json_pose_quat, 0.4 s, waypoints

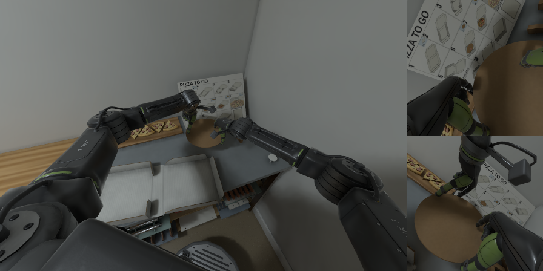R 606 121 933, 19 15 -97, 76 60 24, 57, tips 15 -2 125, 15 96 125, 6 44 74, -10 40 66, -22 39 60. L 617 284 931, -21 16 -96, -96 -23 17, 57, tips 15 2 125, 15 -96 125, 6 -44 74, -10 -40 66, -21 -39 60. Base. Head 19 46. Camera 101 29 1446, 66 23 -72, 33 -95 0
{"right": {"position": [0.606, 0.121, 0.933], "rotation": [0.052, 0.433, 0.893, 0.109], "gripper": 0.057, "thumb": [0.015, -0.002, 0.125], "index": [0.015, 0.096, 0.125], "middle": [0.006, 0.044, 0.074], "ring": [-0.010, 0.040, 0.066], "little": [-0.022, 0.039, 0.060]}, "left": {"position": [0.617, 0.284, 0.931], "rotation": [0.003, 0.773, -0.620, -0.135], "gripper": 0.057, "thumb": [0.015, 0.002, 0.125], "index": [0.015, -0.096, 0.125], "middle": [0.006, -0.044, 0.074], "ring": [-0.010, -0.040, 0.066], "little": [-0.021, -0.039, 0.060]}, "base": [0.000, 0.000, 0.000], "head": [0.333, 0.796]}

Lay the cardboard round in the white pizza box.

{"right": {"position": [0.607, 0.122, 0.933], "rotation": [0.052, 0.433, 0.893, 0.110], "gripper": 0.042, "thumb": [0.017, 0.002, 0.126], "index": [0.016, 0.096, 0.126], "middle": [0.006, 0.043, 0.074], "little": [-0.021, 0.039, 0.059]}, "left": {"position": [0.617, 0.283, 0.930], "rotation": [0.004, 0.771, -0.622, -0.135], "gripper": 0.055, "index": [0.016, -0.092, 0.126], "ring": [-0.010, -0.041, 0.066]}, "base": [-0.006, 0.005, 0.011], "head": [0.331, 0.797]}
